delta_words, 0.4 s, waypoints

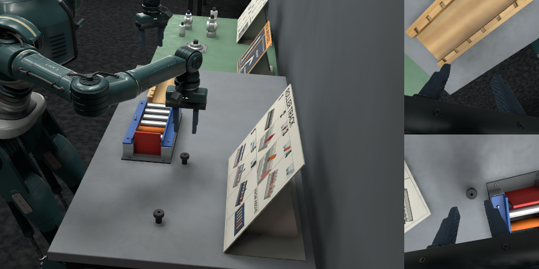R -9 735 1350, 0 100 0, -100 0 9, 40. L -154 707 1944, 0 100 0, -81 0 -58, 66. Base. Camera 858, 3 49 87, 100 -5 0

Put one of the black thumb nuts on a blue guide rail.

R right 2 down 88 away 6 ccw 1 L right 0
